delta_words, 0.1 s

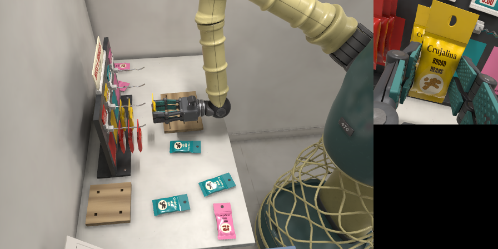R -105 810 773, -99 0 -10, -10 1 99, 46. Base. Camera 951, 0 75 66, 100 0 0

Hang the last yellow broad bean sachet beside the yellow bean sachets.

R left 1 up 5 near 10 tipaway 0 close 2 B500500500
